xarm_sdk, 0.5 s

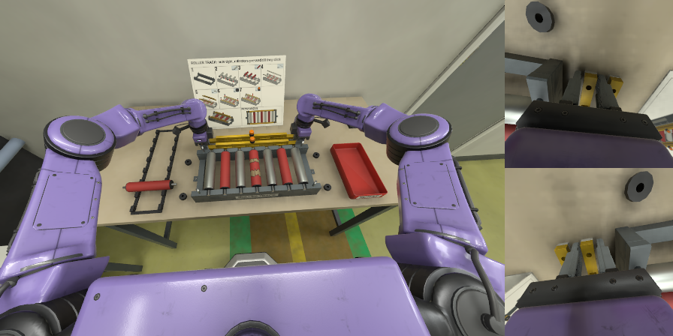R 627 -245 13, 0 0 -100, -100 -1 0, 30. L 624 172 13, 0 0 -100, 100 0 0, 30. Base. Head -4 57. Camera 120 -5 613, 54 -4 -84, -6 -100 0
right.set_servo_cartesian([626.6, -245.2, 13.4, -180.0, 0.1, -89.5])
right.set_gripper_position(270)
left.set_servo_cartesian([624.0, 171.8, 13.3, -179.9, 0.0, 90.2])
left.set_gripper_position(270)
base.move(0.0, 0.0, 0.0)
head.move(-3.7, 57.3)

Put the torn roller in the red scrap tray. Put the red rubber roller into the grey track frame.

right.set_servo_cartesian([626.8, -245.5, 36.7, -180.0, -0.2, -89.6])
left.set_servo_cartesian([624.2, 172.0, 36.5, -179.9, -0.2, 90.2])
